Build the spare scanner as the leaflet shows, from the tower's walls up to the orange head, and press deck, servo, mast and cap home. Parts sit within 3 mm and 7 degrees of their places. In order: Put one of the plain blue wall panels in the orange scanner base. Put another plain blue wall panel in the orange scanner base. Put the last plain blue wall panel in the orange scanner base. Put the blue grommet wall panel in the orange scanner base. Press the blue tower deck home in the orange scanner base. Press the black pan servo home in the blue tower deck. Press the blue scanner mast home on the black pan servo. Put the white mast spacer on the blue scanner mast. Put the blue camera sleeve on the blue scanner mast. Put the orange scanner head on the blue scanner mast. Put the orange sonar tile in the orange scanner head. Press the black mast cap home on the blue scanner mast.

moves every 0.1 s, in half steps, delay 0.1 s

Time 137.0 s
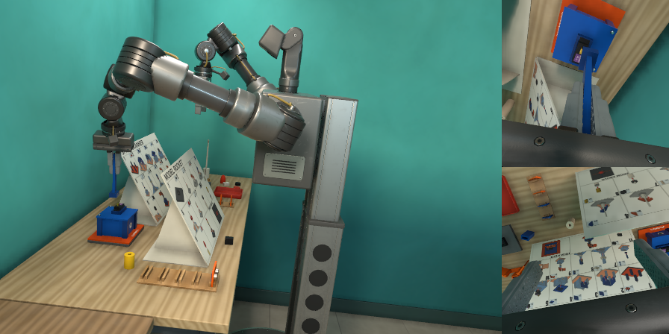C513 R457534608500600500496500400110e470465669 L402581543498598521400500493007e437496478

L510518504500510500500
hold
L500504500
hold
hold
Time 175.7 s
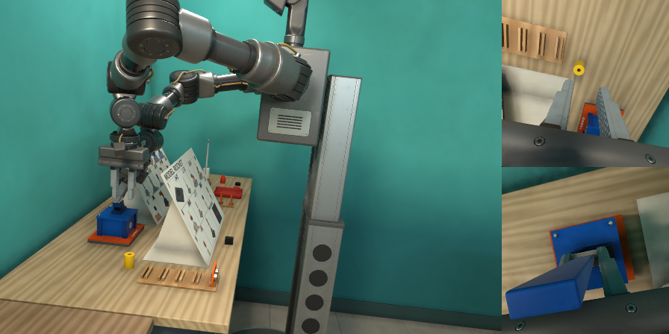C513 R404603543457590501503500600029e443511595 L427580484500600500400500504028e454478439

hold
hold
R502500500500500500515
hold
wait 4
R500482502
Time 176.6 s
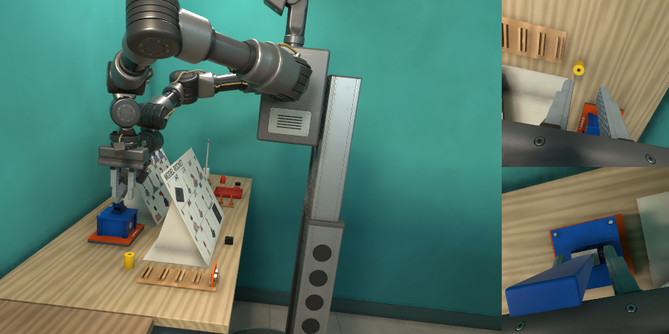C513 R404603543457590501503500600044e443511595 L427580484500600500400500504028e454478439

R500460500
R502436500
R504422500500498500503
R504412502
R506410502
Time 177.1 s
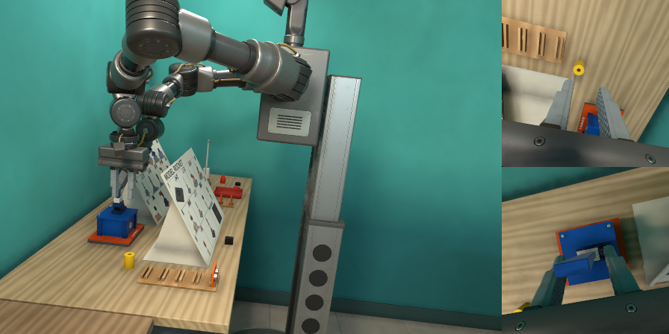C513 R405591543457590501503500600044e441504597 L427580484500600500400500504028e454478439

R510410500e500418498
R512416500e508400494
R512430500e510416496
R510450500
R506472500
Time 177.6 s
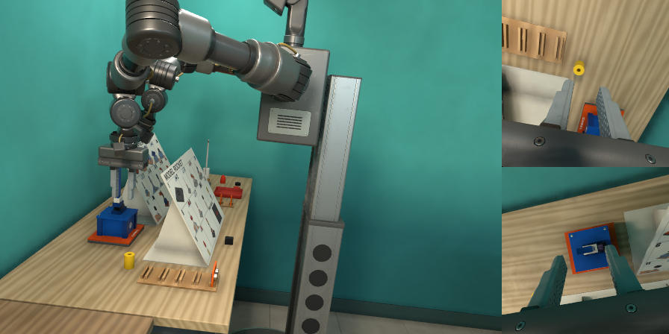C513 R407569543457590501503500600047e441483597 L427580483500600500400500504028e454478439

hold
hold
hold
hold
R505488516e498480514
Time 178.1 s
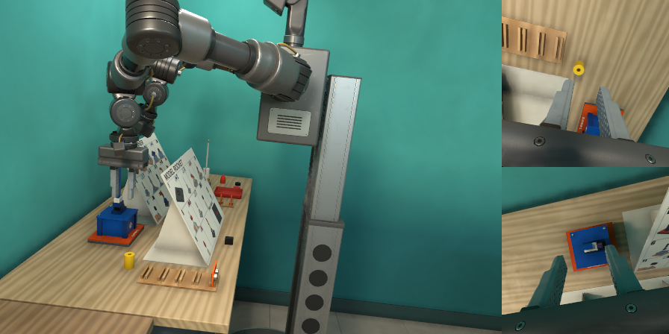C513 R408565543457590501503500600047e442480597 L427580484500600500400500504028e454478439

R509476534e497460530
R516464557500498498500e494448552
R523462575500496496500e496434568
R527470585502488492500e497438582
R527482585504480488500
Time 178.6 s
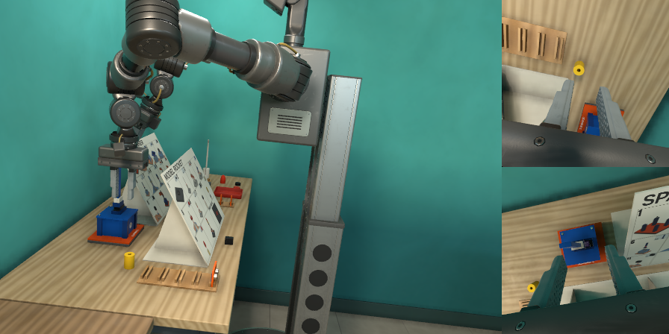C513 R411559553458591500501500600047e441470607 L427580483500600500400500504028e454478439

R525492587503476484500
R523494591503476484500
R523496593503476484500
R523494595504476486500
R523494595504476486500
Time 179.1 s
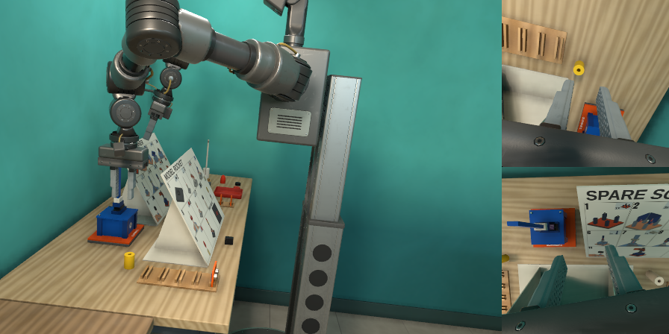C513 R418556576470595496481499598047e440464634 L427580484500600500400500504028e454478439

R525494593504476486500e519492599
R525496593505476484500e525490593
R525498593505476484500
R527504589506476486500
R529514587506476488497
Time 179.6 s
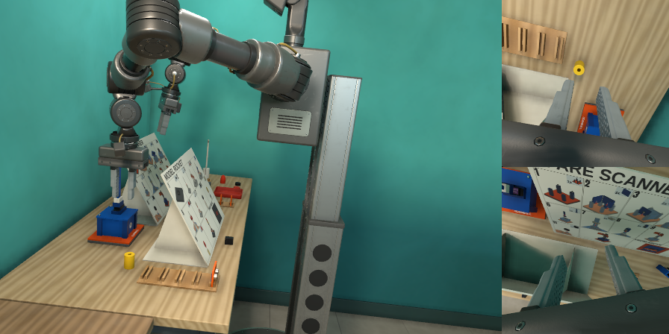C513 R424555601484598494460499592047e445462660 L427580484500600500400500504028e454478439

R529528587508478488500
R527536589510478488500
R523538589512476490500e520520547
R521538587512476490500e520516543
R525538587510478490500e521520541
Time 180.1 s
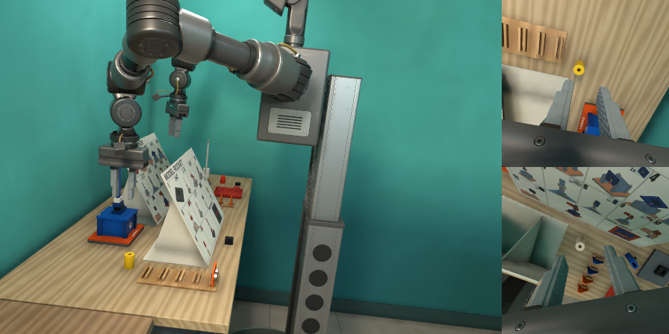C513 R432562624495600499441498581044e452467677 L427580484500600500400500504028e454478439

R529538587510478490500
R529536587510478490497
R525534587512476490500
R525534585512476490500
R525536581510478490500
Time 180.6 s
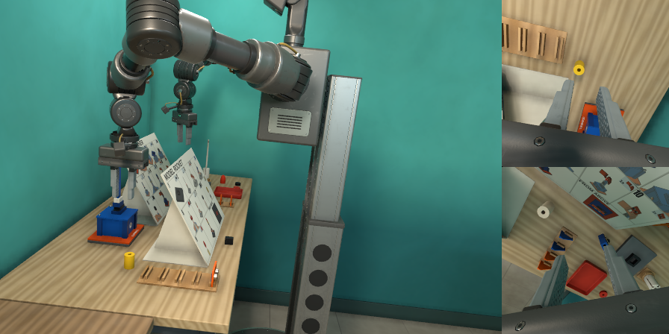C513 R439572647504600507425498566044e458473689 L427580484500600500400500504028e454478439

R525540579510478492500e519522527
R525546575510478492496e515524522
R522560559508484494500e507536516
R517574541506492496500e503558516
R513584524e500572514
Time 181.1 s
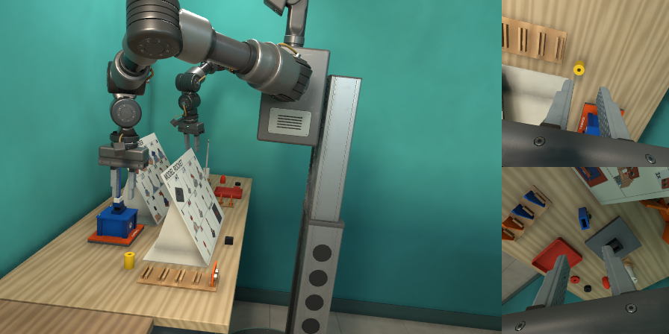C513 R445584666510598517414500551040e463480696 L427580484500600500400500504028e454478439

R510590512e502584512
R510592508e504584508 Le500502500
R510586506
R504570504e502556498
R500554502e504550498
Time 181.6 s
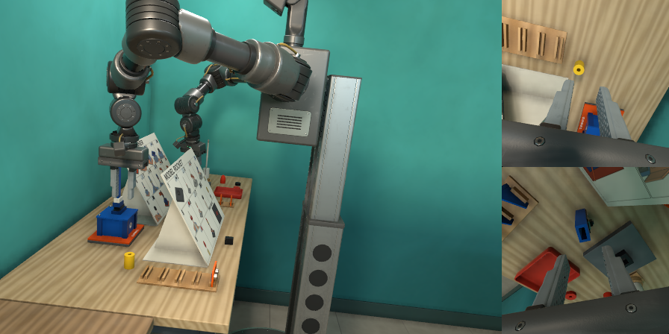C513 R448607670511598518413500550040e463500698 L427580484500600500400500504028e454478439

R500528500e508532504
Re506514504
hold
hold
hold
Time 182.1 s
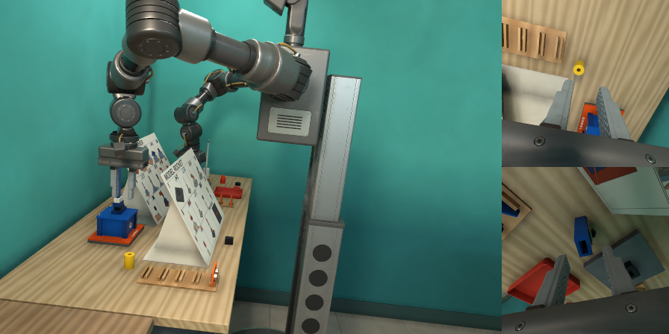C513 R448614671510598518413500550040e464507698 L427580484500600500400500504028e454478439

R500506500
R500512500500500500496
R500520500
R500524500500500500494
R502524498
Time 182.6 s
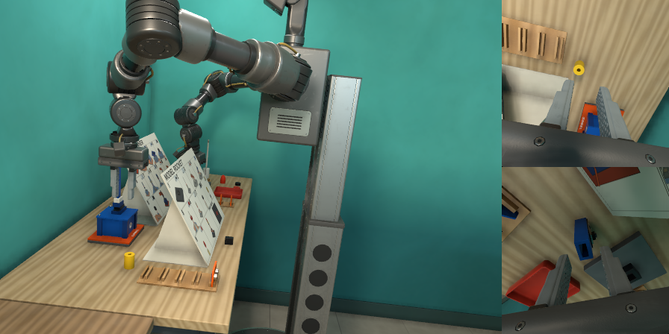C513 R448616671510598518413500550036e463509697 L427580484500600500400500504028e454478439

R500524498
R500520500
R500514500
hold
R500502500
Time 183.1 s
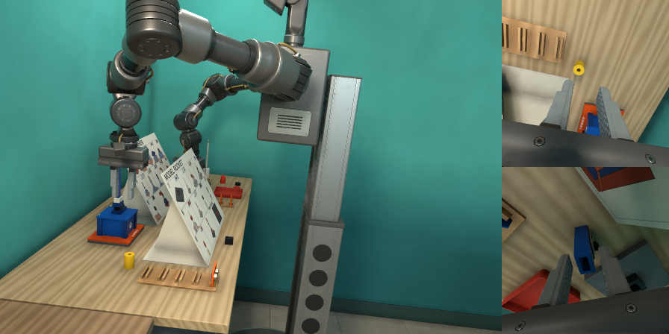C513 R448622671511598518413500550033e463512696 L427580484500600500400500504028e454478439

R500500500
hold
hold
R500500500500500500467
hold
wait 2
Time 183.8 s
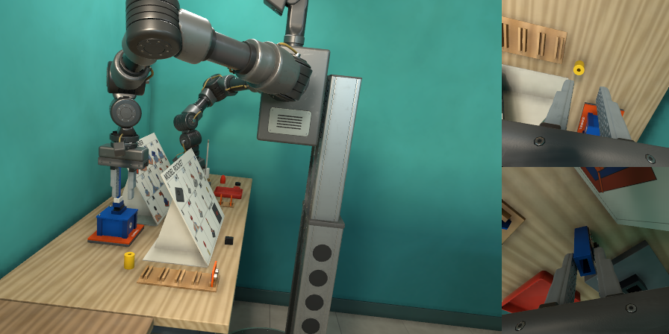C513 R448622671510598518413500550018e463513696 L427580484500600500400500504028e454478439

hold
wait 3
R500480500
R500460500
R500436502
R500418502e509442520
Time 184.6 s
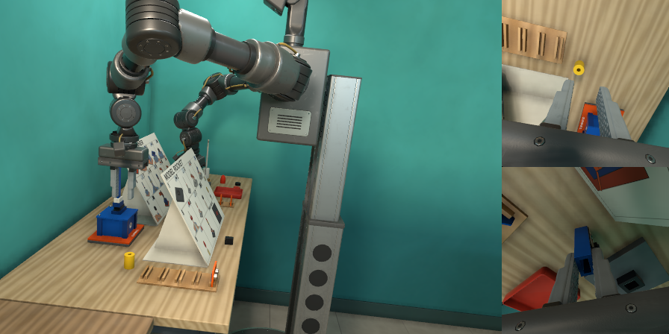C513 R448618670510598518413500550018e463510697 L427580484500600500400500504028e454478439

R500408500e509434518
R502406496500502498500
R498410486500514498500
R495416478500528498500e494442492
R491420472500536500500e487434482
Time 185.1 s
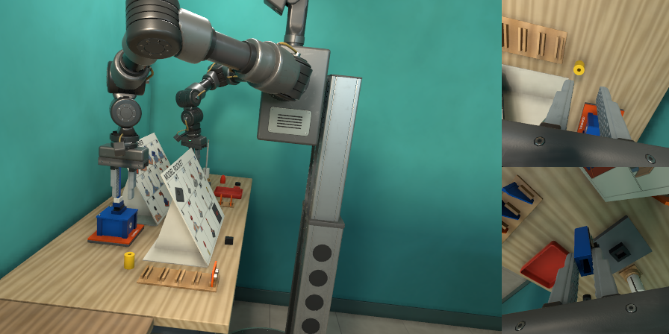C513 R448596669511598517415500553017e466495701 L427580484500600500400500504028e454478439

R489422470500536500500e487428478
R487420468500538498500e487428474
R487420468500538498500e491426474
R485420471500538500500e497426474
R485422469500538500500
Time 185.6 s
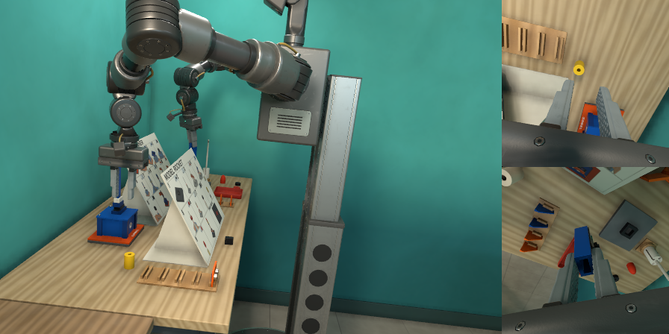C513 R445574662516598513437500578017e463477696 L427580484500600500400500504028e454478439

R483436461500538498500
R482456453500536498500
R478470443500536500500e479478467
R478480437500538500500e477472459
R480480435500538500500e476474457
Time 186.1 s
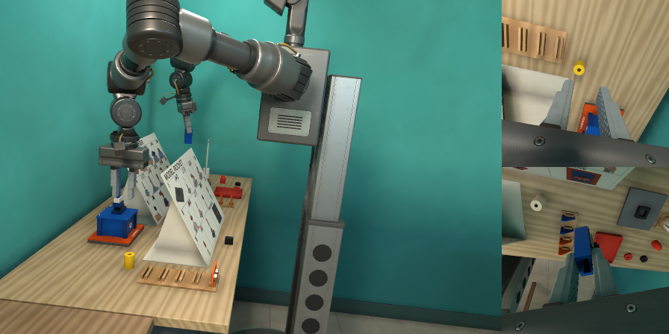C513 R440560651520598507467500594018e461466689 L427580484500600500400500504028e454478439

R482478435500538500500e479484463
R482478435500538500500e479492465
R484480435500536500500
R484480435498536500500
R484480435498538500500
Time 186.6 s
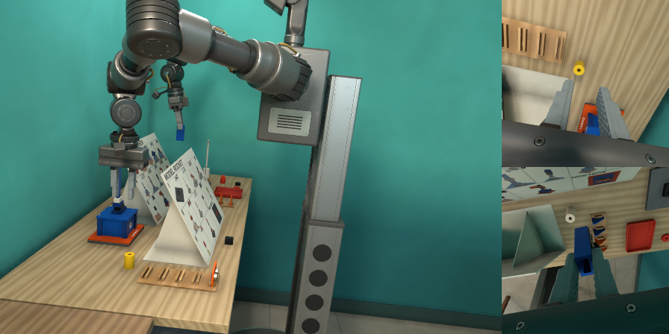C513 R435554633521598500501500600018e455462679 L427580484500600500400500504028e454478439

R484480435500538500500
R484480437500538500500
R484480439500538500500
R482478439500536500500
R482478439500536500500e487492466
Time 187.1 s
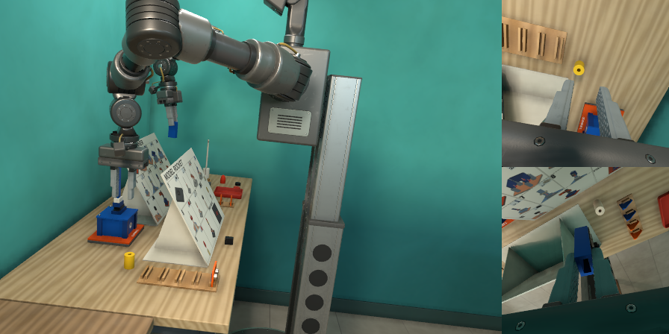C513 R431549617520598493535500594018e450462671 L427580484500600500400500504028e454478439

R484482437498538502500e489494468
R482486435498538502500
R480490433500538500500
R476498431500536500500
R473506427500536500500
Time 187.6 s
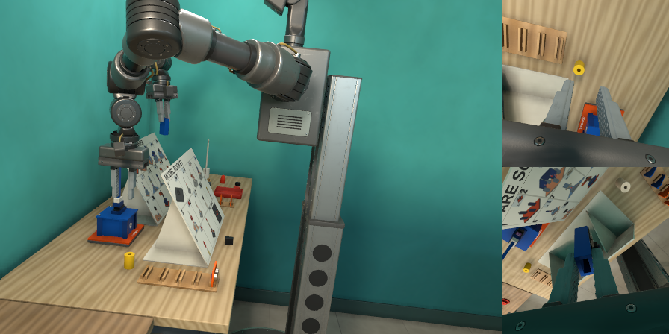C513 R425545600516598487564500576018e446461661 L427580484500600500400500504028e454478439

R471508425500538500500
R471508427500538500500
R471506427498538502500
R474506431498536502500
R472506431500538502500
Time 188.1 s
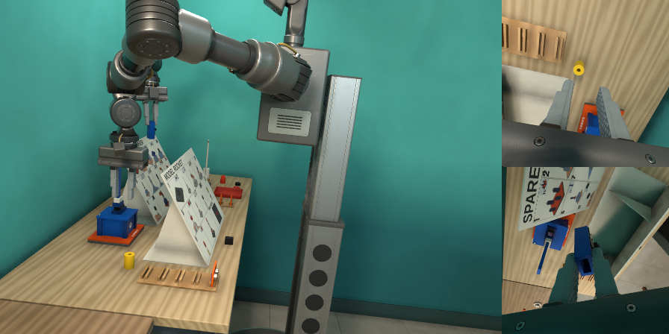C513 R418546580511598482586500551018e440466646 L427580483500600500400500504028e454478439

R470506429500538500500
R469508427500536500500e494510432
R470508429500536502500
R470508429500538502500
R473510427498536500500
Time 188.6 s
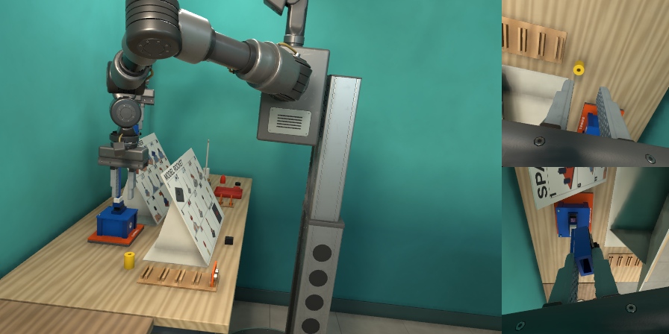C513 R410548562504598480598500519018e438469628 L427580484500600500400500504028e454478439

R479516425500528500500
R486524428500518502500
R492530448
R497528470
R500516488
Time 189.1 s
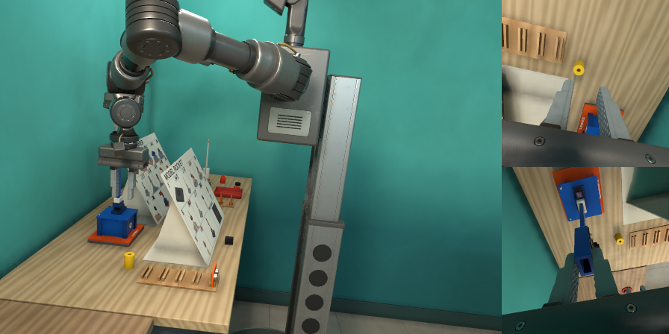C513 R405554544500598480600500497018e439476609 L427580483500600500400500504028e454478439

R500506498
R500500502500502500500
hold
R502500500500500500500
hold
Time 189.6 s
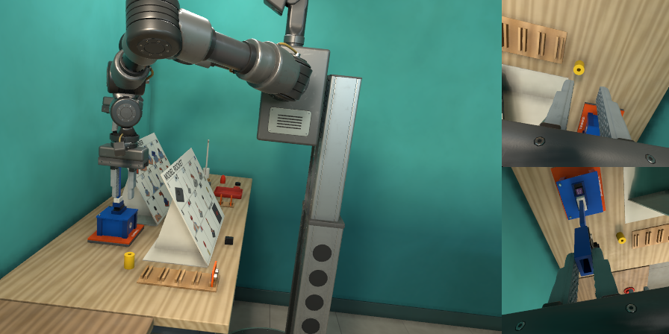C513 R405556542499598480600500496018e439477607 L427580484500600500400500504028e454478439

hold
R500500502
R500504500
R500508500
R500510500
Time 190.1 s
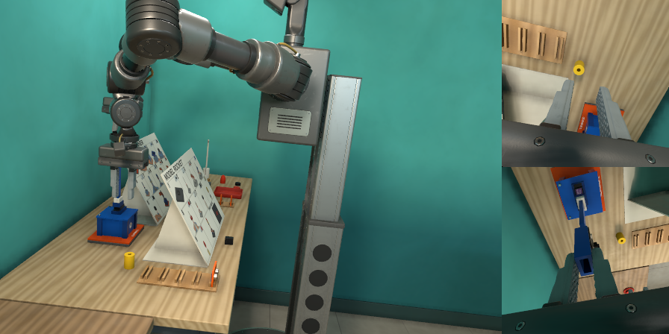C513 R405556542499598479600500497018e439478607 L427580484500600500400500504028e454478439

R500510500
R500512502
R500510502
R500508502
hold
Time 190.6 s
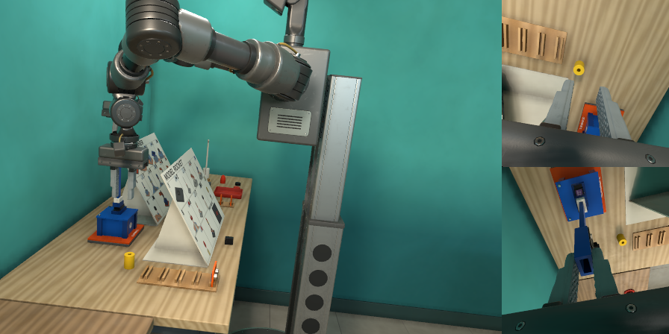C513 R405559542499598479600500497018e438479607 L427580484500600500400500504028e454478439

hold
hold
R502502500
R504504498498500498500
R502504498
R500502500
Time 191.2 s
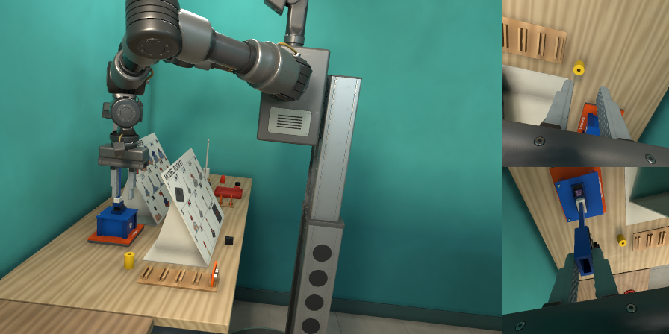C513 R405560542500598479600500497018e438480608 L427580484500600500400500504028e454478439

hold
hold
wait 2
R500500502
hold
hold
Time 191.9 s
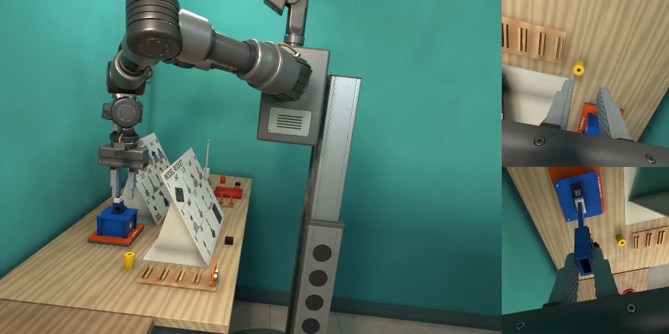C513 R405560542500598479600499497018e438481608 L427580484500600500400500504028e454478439

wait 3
R498502500
R498506502
R500508502
R500506502
R500506500
R500506500
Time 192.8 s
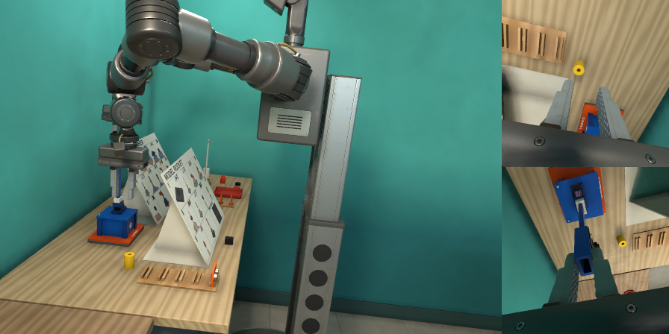C513 R405562542500598479600499497018e438482608 L427580484500600500400500504028e454478439

R502506500
R500506500
R500506500
R500506500
R500506500
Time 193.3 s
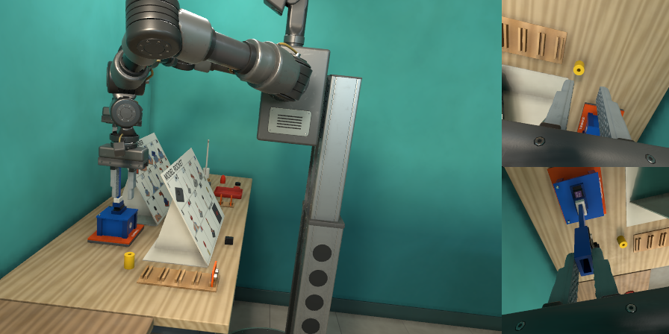C513 R405564542500598479600499497018e438483608 L427580484500600500400500504028e454478439

R500506500
R500506500
R500506500
hold
hold
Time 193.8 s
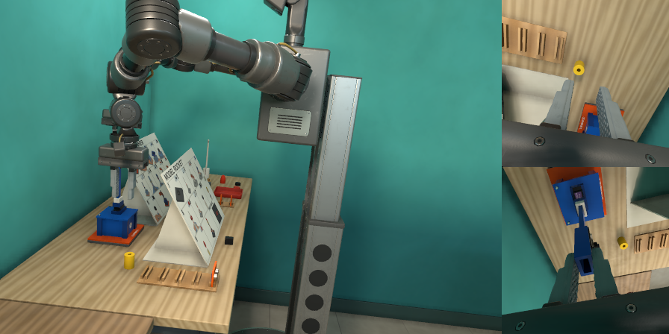C513 R405565542500598479600499497018e438484608 L427580484500600500400500504028e454478439

hold
R500500500
R500502502
R500506502
R500510502
R500512500
R500512500
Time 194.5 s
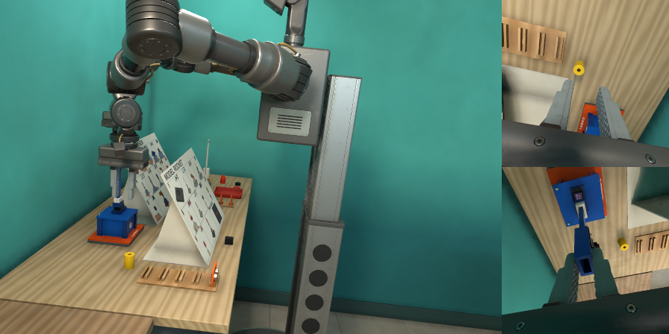C513 R405567543500598479600499497018e438485608 L427580484500600500400500504028e454478439

R500512500
R500512500
R500510500
R500510500
R500512500
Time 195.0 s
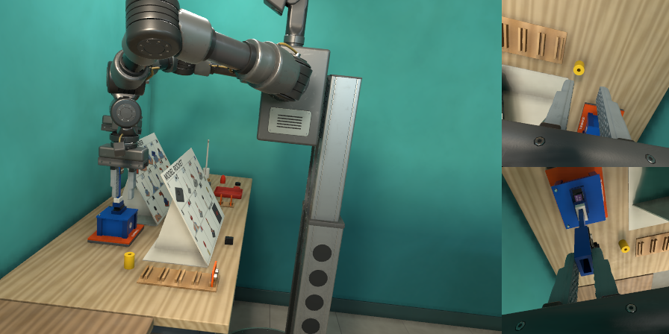C513 R405570542500598479600499497018e438487607 L427580484500600500400500504028e454478439

R500512500
R502510502
R502510502
R500512500
R500512500
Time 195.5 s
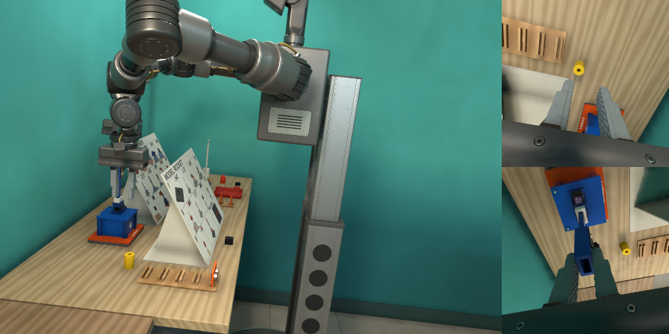C513 R405573543500598479600499497018e437489608 L427580484500600500400500504028e454478439

R502510500
R500510500
R500510500
R502510500
R502510500
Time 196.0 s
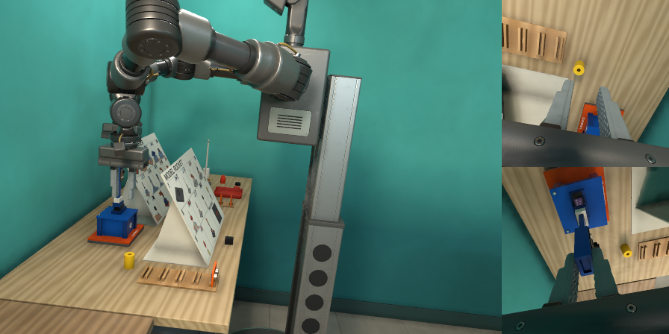C513 R405576542500598479600499497018e437491607 L427580484500600500400500504028e454478439

R500512500e500500498
R500512500
R500510500
R500510500
R500510500
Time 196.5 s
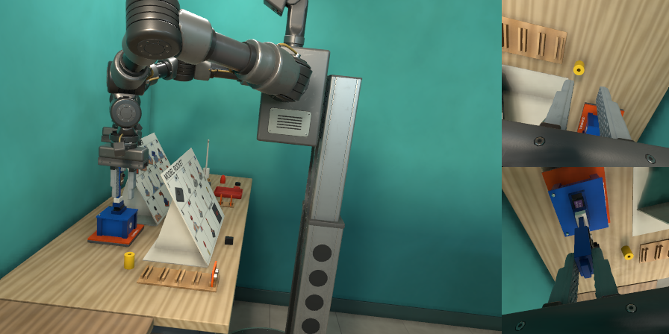C513 R405579542500598479600499497018e437492606 L427580484500600500400500504028e454478439

R500510500
R500510500
R500512500
R502512500
R502512502
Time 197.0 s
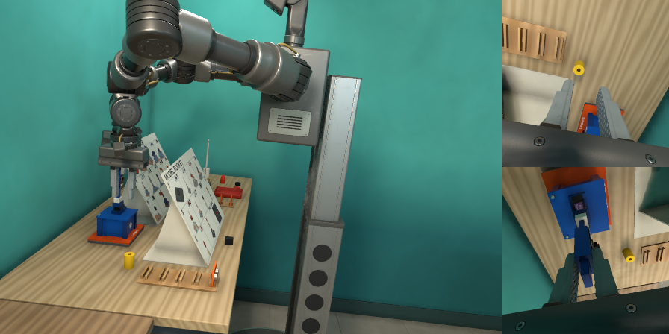C513 R405582542500598479600499497018e438494606 L427580484500600500400500504028e454478439

R502512502
R500512500
R500510500
R500510500
R500510500
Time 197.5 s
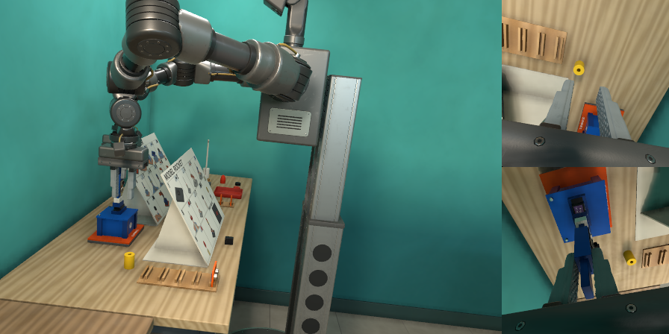C513 R405585542500598479600499497018e438496606 L427580484500600500400500504028e454478439

R500510500
R500512500
R500512500
R500512500
R500510500
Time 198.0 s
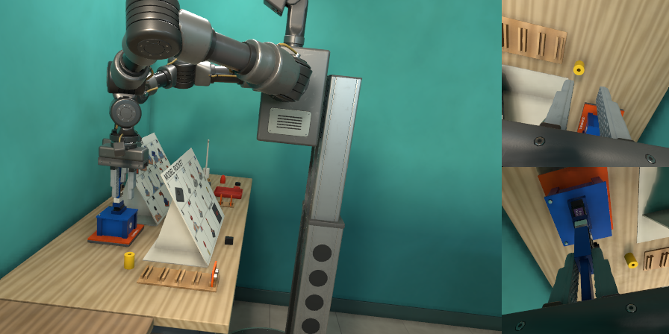C513 R405588542500598479600499497018e438499605 L427580484500600500400500504028e454478439

R500508500
hold
R500504500
hold
hold
R500500500
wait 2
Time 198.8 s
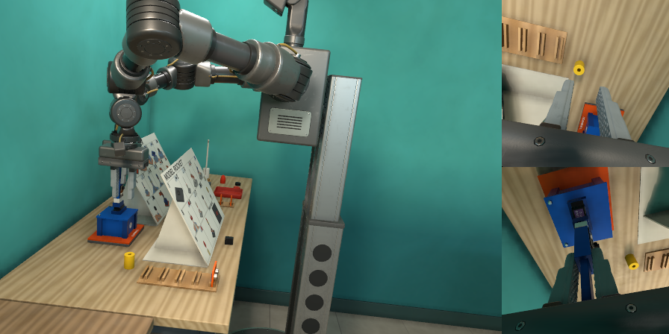C513 R405589542500598479600499497018e438500605 L427580484500600500400500504028e454478439

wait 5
R500500500500500500517
hold
hold
hold
hold
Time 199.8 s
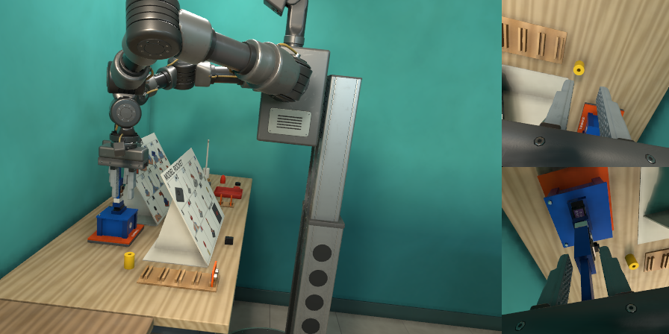C513 R405589542500598479600499497035e438500605 L427580484500600500400500504028e454478439

hold
R500482504
R500462510500500500505
R501436516
R503418520
R503410528
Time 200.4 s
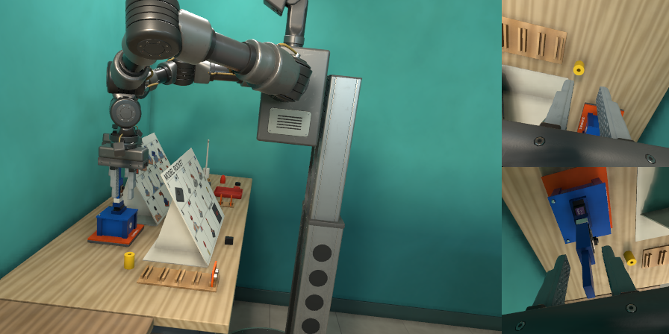C513 R405582544500598479600499497040e437495608 L427580483500600500400500504028e454478439

R505414536502498500500
R508436550504490502500
R512456564508482502500e500452550
R519474579512474504503e502454552
R521482587514468506500
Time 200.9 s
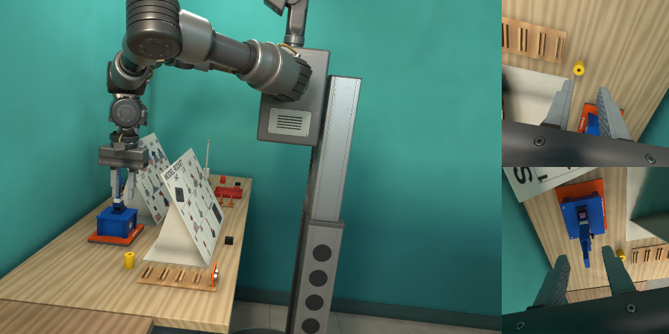C513 R406563555500598481600501503040e436480620 L427580483500600500400500504028e454478439

R521486591516466505500
R521488593516466503504
R519488593516466503500
R515490592516466505500
R513492592516466505500
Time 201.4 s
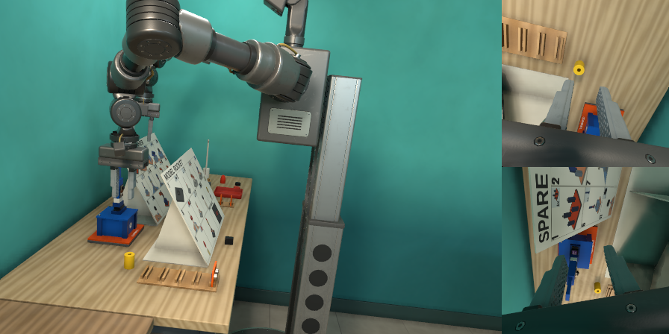C513 R412559579498600495594503533044e438471635 L427580484500600500400500504028e454479439

R513492592516466505500
R515492592516466505500e516472549
R515494592516466505500e520468553
R511498594512470506500
R507500594510472506500
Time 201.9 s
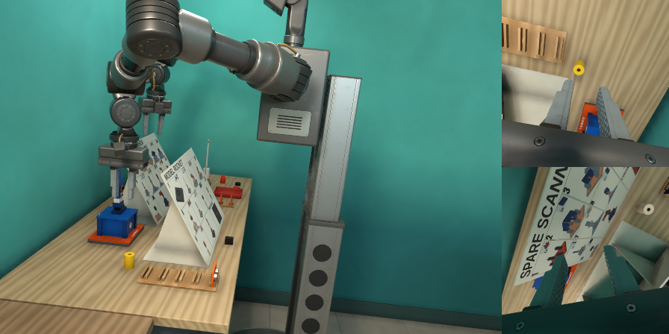C513 R416557602492599507579502561044e442464649 L427580484500600500400500504028e454478439

R501506594508474506500
R497512594506476508500
R497514594504478508500
R497512594504480506500e537504581
R499512594504478506500e541506579
